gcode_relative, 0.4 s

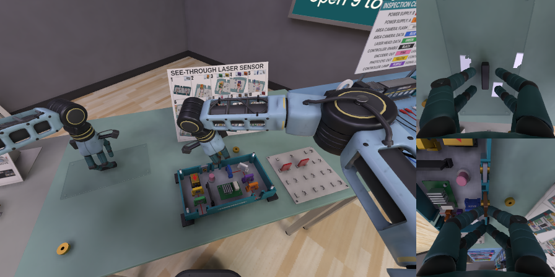R 481 -44 92, 15 -38 -91, 96 29 3, 0, tips 19 -8 131, 19 8 132, -19 6 130, -19 -4 131. L 484 381 51, 0 0 -100, -94 -34 0, 32, tips 18 24 131, 19 -24 131, -19 -24 131, -19 24 131. Base. Head 0 47. Camera 134 2 549, 68 0 -73, 0 -100 0

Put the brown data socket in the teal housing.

T1 G91 G1 X-0.1 Y0.2 Z-11.0
T2 G91 G1 X0.0 Y0.0 Z0.0 A0.0 B0.0 C0.0 S31.6
